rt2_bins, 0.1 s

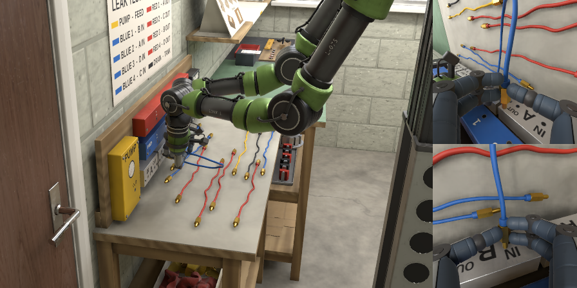R 631 -181 911, 20 26 -95, -2 97 26, 5, tips 0 -11 127, 12 11 131, -12 11 132. L 550 -77 981, 2 -71 -71, 8 71 -70, 4, tips 0 11 126, 12 -10 131, -12 -11 130. Base. Camera 187 1257 1614, 18 -90 -40, -98 -21 2

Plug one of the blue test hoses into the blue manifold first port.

0 128 128 128 128 128 128 232 128 126 128 128 130 128 128 130 128 128 128 128 128 128 128 255 128 128 128 128 128 128 128 128 128 128 128 128
